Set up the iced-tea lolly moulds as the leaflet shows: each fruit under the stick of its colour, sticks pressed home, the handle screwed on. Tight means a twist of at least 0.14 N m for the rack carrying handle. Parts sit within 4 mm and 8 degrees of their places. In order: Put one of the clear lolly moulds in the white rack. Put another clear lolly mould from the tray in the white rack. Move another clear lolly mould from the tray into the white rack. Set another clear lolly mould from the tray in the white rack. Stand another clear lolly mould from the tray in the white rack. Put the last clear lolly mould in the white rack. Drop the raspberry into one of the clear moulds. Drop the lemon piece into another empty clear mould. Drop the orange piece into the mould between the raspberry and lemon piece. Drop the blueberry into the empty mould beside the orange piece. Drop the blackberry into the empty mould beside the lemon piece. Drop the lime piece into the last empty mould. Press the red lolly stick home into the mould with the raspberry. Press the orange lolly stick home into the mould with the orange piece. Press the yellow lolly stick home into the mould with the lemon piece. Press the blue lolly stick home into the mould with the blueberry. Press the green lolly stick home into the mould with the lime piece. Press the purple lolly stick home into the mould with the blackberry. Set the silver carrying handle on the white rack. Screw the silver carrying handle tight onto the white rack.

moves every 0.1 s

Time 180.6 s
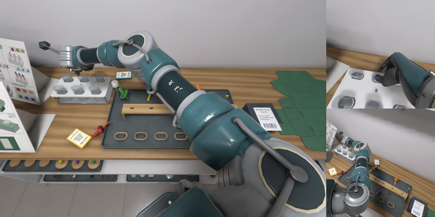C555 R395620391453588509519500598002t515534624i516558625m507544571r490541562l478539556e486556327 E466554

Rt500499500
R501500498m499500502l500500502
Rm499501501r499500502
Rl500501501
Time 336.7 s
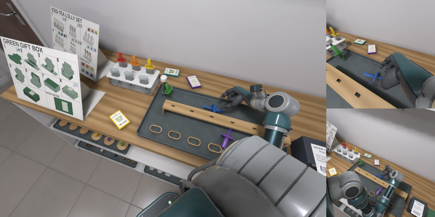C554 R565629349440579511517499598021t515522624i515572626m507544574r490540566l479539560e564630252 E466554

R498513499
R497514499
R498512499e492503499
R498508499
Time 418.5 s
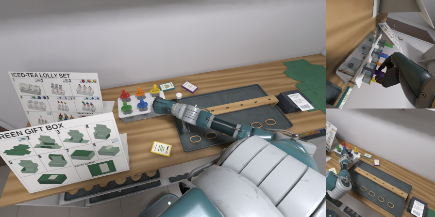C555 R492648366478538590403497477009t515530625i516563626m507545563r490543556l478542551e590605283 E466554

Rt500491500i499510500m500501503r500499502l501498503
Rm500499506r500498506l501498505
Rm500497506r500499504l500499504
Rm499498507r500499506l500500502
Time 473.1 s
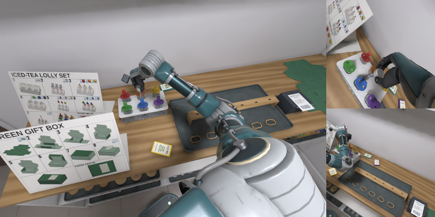C555 R469629373500600501443499582024t515527625i525565626m506567625r490543556l478542551e552609314 E466554

R501500498500533500500i498490497
R501500498499533499500
R501500498499533499500
R501501498500534499500
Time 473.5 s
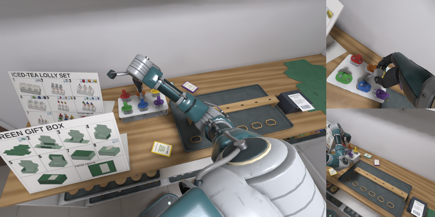C555 R470629373499600500487500599024t516527625i525565626m506567625r490543556l478542551e543614312 E466554

R501501498500534499500
R501501498500533499500
R501501498500533499500
R501501498499531499500
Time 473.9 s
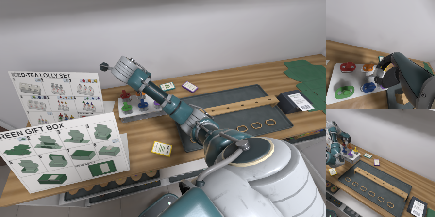C555 R470629373499600501535499594024t516527625i525565626m506566625r490543556l478542551e530616311 E466554

R500501498499525499500
R500501498499517499500
R500501498500508499500
hold
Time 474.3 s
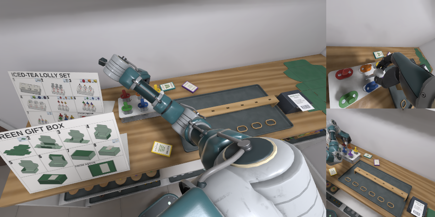C555 R470629373500600501554499584024t516527625i525565626m506566625r490543556l478542551e522615311 E466554

hold
Rt500508498i498494498m500497499
Rt500501500i500499500m500499500
Rt500499500i500501500m500501500
Rt500499500i500502500m500502500
Rt500498500i500502500m500502500
Rt500498500i500502500m500503500
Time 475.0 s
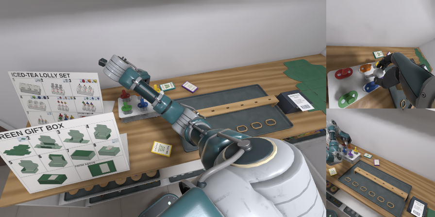C555 R470630373501600500554499584029t516524625i525568626m506568625r490543556l478542551e521615311 E466554

Rt500494499i499509499m500507500r500498502l500499502
Rt499492499i499511499m500509500r500499504l500499503
Rt499494500i499508500r500498507l501498506
Rt499497500i500503500m500503500l500499504
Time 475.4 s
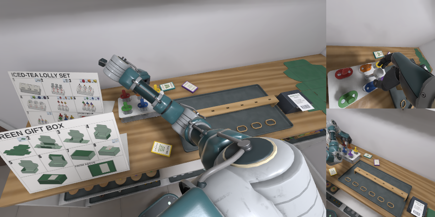C555 R470630373501600500553499585046t516516624i524578626m506577625r490541561l479540555e521615311 E466554

Rr500500504l500500502
Ri500499500r500500502l500500502
R500499498500497500500r500500502
R500499498500489500500
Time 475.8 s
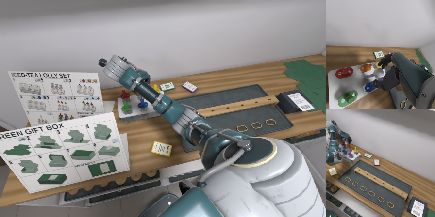C555 R470630373501600500550500586046t515516624i524577626m506577625r490541565l478540558e522615311 E466554

R500499499500479500500r500500502l500500502e523500503
R500499499500467500500r500499501e534499504
R500498499500460500500e540497503
R500499498500457501500l501499501
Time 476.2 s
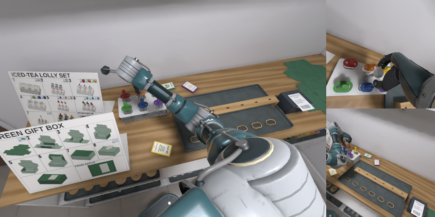C555 R469629373501600500505500600046t515516624i524577626m506577625r490540566l478540559e534615312 E466554

R499499498500456501500
R499499498500456501500
R499498498500456501500
R500498498500456501500
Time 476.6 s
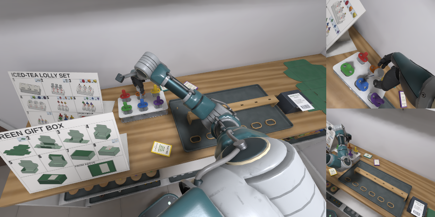C555 R469629373501600500445500583046t515516624i524577626m506577625r490540566l479539560e548611313 E466554

R500499498500456500500
R500499499500457501500
R500499499500457501500
R500499499500456501500
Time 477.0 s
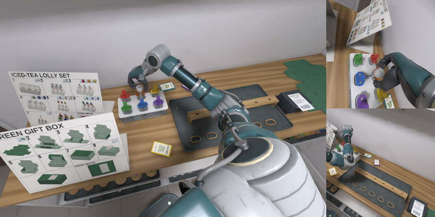C555 R469629372501600500406500535046t515516624i524577626m506577625r490540566l479539560e554604317 E466554

R500499499500456501500
R499499499500456501500
R499499498500457500500
R499498499500457500500
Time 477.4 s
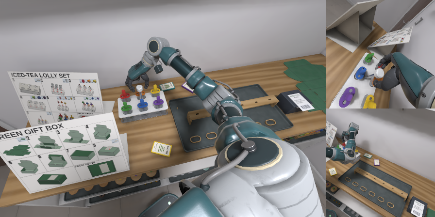C555 R469629372500600500404500474046t515516624i524577626m506577625r490540566l479539560e548599324 E466554

R500499498500456500500
R500499498500456500500
R500499498500460500500
R500498498500468500500
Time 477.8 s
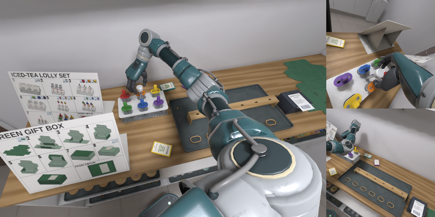C555 R469629372499600500435499424046t515516624i524577626m506577625r490540566l479539560e534591330 E466554

R500499498500478499500
R501499499500489499500
hold
hold
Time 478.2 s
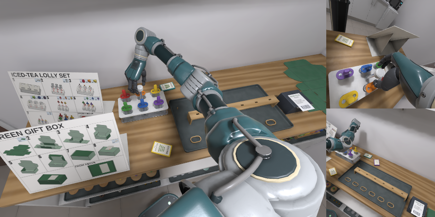C555 R470629372500600499447499415046t515516624i524577626m506577625r490540566l479539560e528588331 E466554

hold
hold
Rt500502500i500498500m500498500
Rt500505500i500494500m500495500
Rm500495500
